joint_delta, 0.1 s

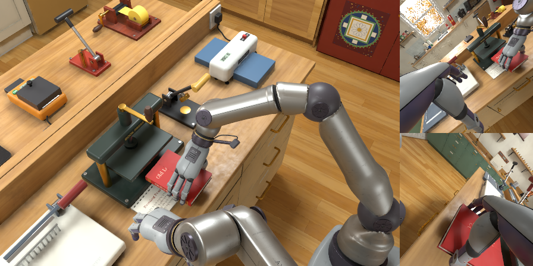R joints -12 37 84 18 49 -86, 541 -106 57, 9 -2 -100, 12 99 -1, 106, tips 16 -14 135, 29 120 134, 5 118 137, -18 119 133. L joints -31 2 103 -32 52 26, 449 176 290, 0 0 -100, -97 23 0, 106, tips 17 12 136, 28 -115 137, 6 -116 138, -18 -116 134. Camera 238 449 1070, 28 -57 -77, -90 -44 0

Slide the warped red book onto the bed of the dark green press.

R491501504504481507495t497527503i500484505m500485502r501491502 L500500500501499499500
